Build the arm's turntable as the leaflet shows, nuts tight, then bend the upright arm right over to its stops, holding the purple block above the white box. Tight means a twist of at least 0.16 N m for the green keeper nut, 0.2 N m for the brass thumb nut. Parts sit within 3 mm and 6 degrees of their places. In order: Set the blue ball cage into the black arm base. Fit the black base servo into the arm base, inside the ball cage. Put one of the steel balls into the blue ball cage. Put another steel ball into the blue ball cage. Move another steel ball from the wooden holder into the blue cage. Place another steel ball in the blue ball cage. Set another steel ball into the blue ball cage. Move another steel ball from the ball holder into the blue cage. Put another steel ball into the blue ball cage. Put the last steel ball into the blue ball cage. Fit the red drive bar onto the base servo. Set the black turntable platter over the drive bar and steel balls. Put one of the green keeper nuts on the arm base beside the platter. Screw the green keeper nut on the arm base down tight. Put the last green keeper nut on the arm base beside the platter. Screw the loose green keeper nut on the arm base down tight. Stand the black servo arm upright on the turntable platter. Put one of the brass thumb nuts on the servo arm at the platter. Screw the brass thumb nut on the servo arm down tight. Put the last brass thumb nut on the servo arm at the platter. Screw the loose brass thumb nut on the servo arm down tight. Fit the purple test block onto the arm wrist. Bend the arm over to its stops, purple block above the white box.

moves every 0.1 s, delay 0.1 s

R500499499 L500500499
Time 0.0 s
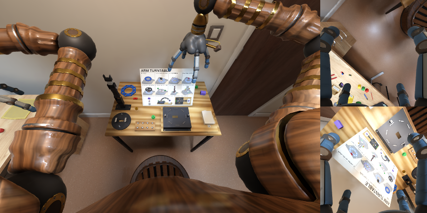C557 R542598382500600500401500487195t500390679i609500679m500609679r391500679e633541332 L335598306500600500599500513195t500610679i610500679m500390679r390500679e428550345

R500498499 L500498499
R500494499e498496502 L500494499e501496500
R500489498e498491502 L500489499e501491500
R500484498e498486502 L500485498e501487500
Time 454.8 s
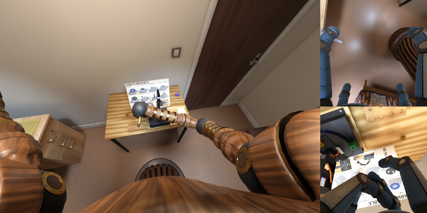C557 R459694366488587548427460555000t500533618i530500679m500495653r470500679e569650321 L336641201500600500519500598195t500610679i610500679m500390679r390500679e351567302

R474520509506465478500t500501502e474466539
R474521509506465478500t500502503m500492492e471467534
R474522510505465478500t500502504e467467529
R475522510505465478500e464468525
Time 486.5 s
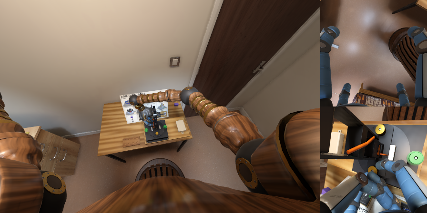C557 R488721352550582474427557538000t500533617i520500680m500493652r479500681e545621346 L336642200500600500519500598195t500610679i610500679m500390679r390500679e351567301

Ri488501495r511500496
Rt500501505i489501495
hold
Ri490500495
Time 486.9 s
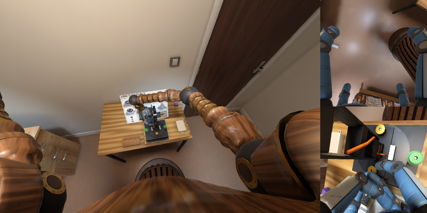C557 R488721352550582474427557538000t500533617i519500681m500493652r479500681e545621346 L336642200500600500519500598195t500610679i610500679m500390679r390500679e351567302

Rt500501502
hold
R502500499500504500500
R502500500500512500500
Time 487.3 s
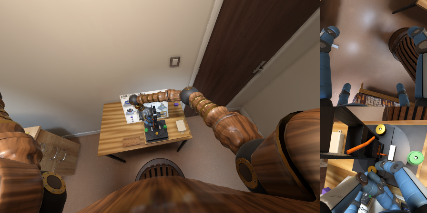C557 R488721352550582473427557539000t500533617i519500681m500493652r479500681e545621346 L336642200500600500519500598195t500610679i610500679m500390679r390500679e351567301

R503499501499521500500
R504500502499530500500e514508497
R505500502500537500500e523510496
R505499502500541500500e532514493
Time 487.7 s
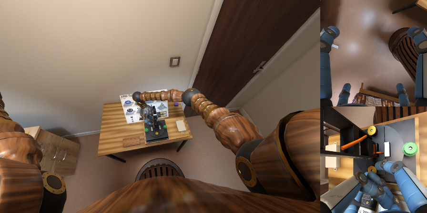C557 R488721352538582457447558562000t500533616i519500681m500493651r480500681e553625344 L336642200500600500519500598195t500610679i610500679m500390679r390500679e351567301

R506500501500542501500e540517490
R507500500500542501500e545519485
R507499499500543501500e548522480
R507500498500543500500e550524473
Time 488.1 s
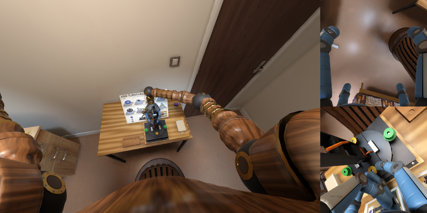C557 R489721353505582443494557582000t500533617i519500681m500493651r480501681e573633338 L336642200500600500519500598195t500610679i610500679m500390679r390500679e351567301

R506500498500542501500e549526466
R506500497500540501500e545527461
R505500496500535501500e536525460
R504500497500528501500e526520465
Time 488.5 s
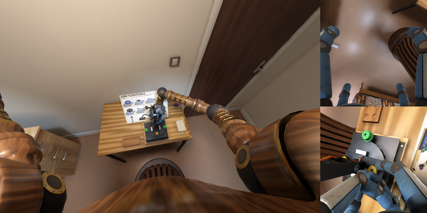C557 R490721353474582449538557573000t500533616i519500681m500493651r480501681e589641326 L336642200500600500519500598195t500610679i610500679m500390679r390500679e350567301

R502500498500519501500
R501500498500509500500
hold
hold
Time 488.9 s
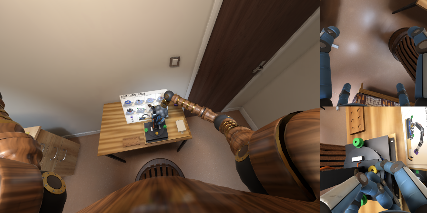C557 R490721353460582460558557558000t500533617i519500681m500493651r480501681e598648315 L336642201500600500519500598195t500610679i610500679m500390679r390500679e350567302

hold
Rt500501503i507500500r493500500
Rt500501504
Ri507500500
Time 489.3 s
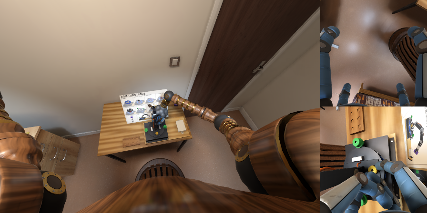C557 R490721353460582459558557558000t500533616i521500680m500493651r478501681e598648315 L336642200500600500519500598195t500610679i610500679m500390679r390500679e350567302

Rt500501505i507500500r493500500
hold
Ri503500499r497500499
Rt500501502r499499499
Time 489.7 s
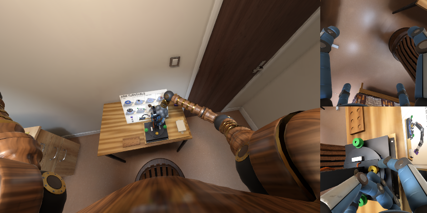C557 R490721353460582460558557558000t500533617i528500680m500493651r471501681e598648315 L336642200500600500519500598195t500610679i610500679m500390679r390500679e351567302

Rr500499499
hold
Rt500501503r500500499
Rt500501504i500500499
Rt500501505
R501499500500498500500
R500500500500488500500t500501505
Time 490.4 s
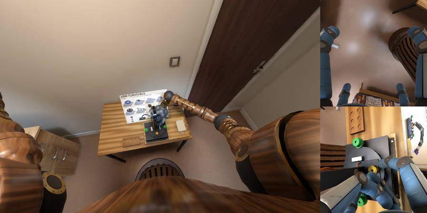C557 R490721353460582459558557558000t500533616i529500679m500493651r471500679e597647315 L336642200500600500519500598195t500610679i610500679m500390679r390500679e351567302

R499500500500477500500
R497499501500469500500t500501502
R496499502500464500500e458474543
R495499500500460500500e451472541
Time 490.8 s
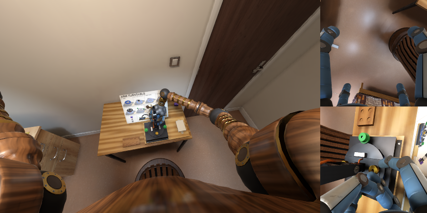C557 R490721353474582449538557573000t500533617i529500679m500493652r471500679e589642326 L336642201500600500519500598195t500610679i610500679m500390679r390500679e350567302

R495499499500457500500t500501503e444472535
R495499498500455500500t500501504e441474528
R495499497501453500500t500501505e441477521
R495499497501452500500e445479515
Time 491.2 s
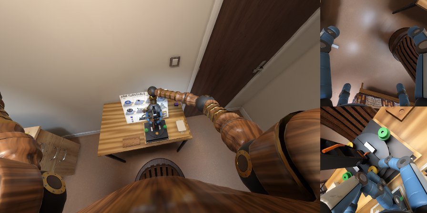C557 R489721352509582443486558580000t500533616i529500679m500493651r471500679e567630340 L336642200500600500519500598195t500610679i610500679m500390679r390500679e351567301

R496499496501452500500e451481510
R497499495501456499500t500501505e461484506
R499499495501465499500t500501502
R500499497500477500500
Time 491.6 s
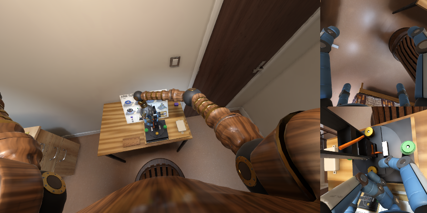C557 R488721352546582466434557548000t500533617i529500679m500493652r471500679e546621346 L336642200500600500519500598195t500610679i610500679m500390679r390500679e351567301

R501499498500489500500
Rt500501503
Rt500501504
hold
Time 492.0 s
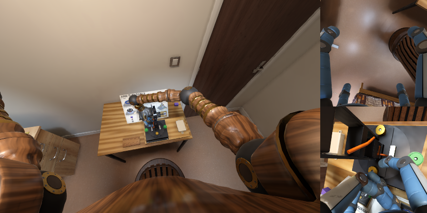C557 R488721352551582473427558537000t500533617i529500679m500493651r471500679e545621346 L336642200500600500519500598195t500610679i610500679m500390679r390500679e351567302

Rt500501505i493500500r507500500
hold
Ri493500500r507500500
Rt500501502i493500500r507500500
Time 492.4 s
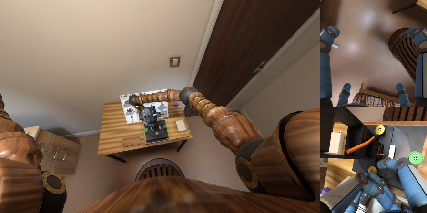C557 R488721352551582473427558537000t500533617i524500679m500493652r476500679e545621346 L336642200500600500519500598195t500610679i610500679m500390679r390500679e351567301

Ri493500500r507500500
Ri493500499r507500500
Rt500501503i492500498r507500499
R501500499t500501504i491501497r509500498
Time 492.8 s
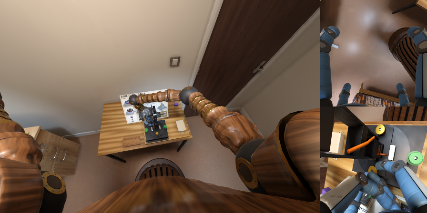C557 R488721352551582473427558538000t500533617i520500680m500493652r480500681e545621346 L336642200500600500519500598195t500610679i610500679m500390679r390500679e351567301

Ri490501497r510501497
Rt500501505r510501496
Ri490501496
hold
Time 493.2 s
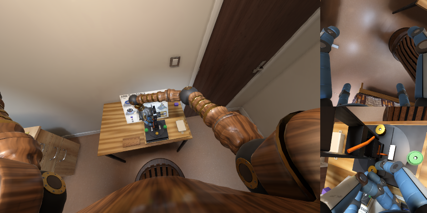C557 R488721352551582473427558538000t500533617i519500681m500493652r480499682e544621346 L336642200500600500519500598195t500610679i610500679m500390679r390500679e351567302

hold
R502501499500508500500
R503501500501518501500
R504501502500528501500
